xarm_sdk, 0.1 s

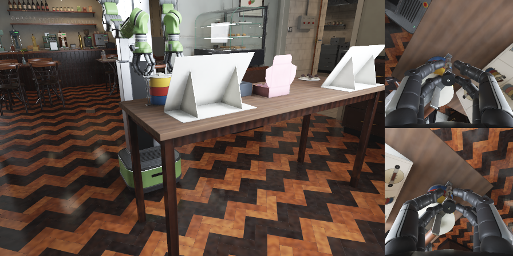R 589 -181 994, 1 0 -100, -78 -62 -1, 16, tips 18 -17 145, 18 16 145, -18 20 146, -18 -20 146. L 564 3 992, 0 0 -100, 78 62 0, 16, tips 18 16 146, 18 -16 146, -18 -21 147, -18 20 146. Base. Camera 1823 -597 1160, -82 46 -34, 49 87 -2
right.set_servo_cartesian([588.5, -181.3, 993.7, -179.5, -0.1, -51.3])
right.set_gripper_position(109)
right.move_thumb(18.4, -16.6, 145.2)
right.move_index(18.4, 15.5, 144.9)
right.move_middle(-18.4, 20.0, 146.2)
right.move_ring(-18.4, -19.8, 146.1)
left.set_servo_cartesian([563.7, 2.6, 992.3, -179.9, -0.2, 128.4])
left.set_gripper_position(107)
left.move_thumb(18.3, 16.1, 145.6)
left.move_index(18.4, -15.7, 145.7)
left.move_middle(-18.4, -20.6, 146.6)
left.move_ring(-18.4, 19.7, 146.3)
base.move(0.0, 0.0, 0.0)

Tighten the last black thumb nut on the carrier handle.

right.set_servo_cartesian([580.1, -185.3, 993.7, -179.6, -0.1, -81.8])
right.set_gripper_position(0)
right.move_thumb(18.4, 0.4, 138.2)
right.move_index(18.4, -8.5, 133.9)
right.move_middle(-18.4, -8.0, 133.2)
right.move_ring(-18.4, 8.2, 133.1)
left.set_servo_cartesian([571.9, 6.5, 992.5, -179.9, -0.2, 97.9])
left.set_gripper_position(130)
left.move_thumb(18.3, 17.4, 146.6)
left.move_index(18.4, -17.6, 146.8)
left.move_middle(-18.4, -17.3, 146.9)
left.move_ring(-18.4, 17.6, 146.7)
base.move(0.1, 0.0, 0.0)
